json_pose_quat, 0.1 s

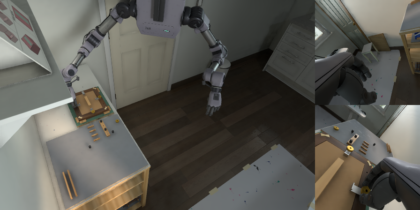R 410 -520 64, 3 1 -100, 85 52 3, 16, tips 15 29 124, 22 60 125, 5 61 126, -12 43 56, -28 40 51. L 402 402 202, 1 -1 -100, -100 1 -1, 34, tips 15 -23 124, 23 -71 125, 5 -71 125, -11 -40 66, -27 -38 60. Base. Camera 1288 117 1142, -68 -4 -73, -14 99 8
{"right": {"position": [0.410, -0.520, 0.064], "rotation": [0.010, 0.488, 0.873, 0.009], "gripper": 0.016, "thumb": [0.015, 0.029, 0.124], "index": [0.022, 0.060, 0.125], "middle": [0.005, 0.061, 0.126], "ring": [-0.012, 0.043, 0.056], "little": [-0.028, 0.040, 0.051]}, "left": {"position": [0.402, 0.402, 0.202], "rotation": [0.001, 0.705, -0.709, 0.004], "gripper": 0.034, "thumb": [0.015, -0.023, 0.124], "index": [0.023, -0.071, 0.125], "middle": [0.005, -0.071, 0.125], "ring": [-0.011, -0.040, 0.066], "little": [-0.027, -0.038, 0.060]}, "base": [0.000, 0.000, 0.000]}

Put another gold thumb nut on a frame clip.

{"right": {"position": [0.409, -0.522, 0.063], "rotation": [0.007, 0.643, 0.766, 0.014], "gripper": 0.002, "thumb": [0.015, 0.039, 0.121], "index": [0.022, 0.055, 0.124], "middle": [0.005, 0.054, 0.123]}, "left": {"position": [0.402, 0.401, 0.202], "middle": [0.005, -0.071, 0.124], "little": [-0.027, -0.038, 0.059]}}
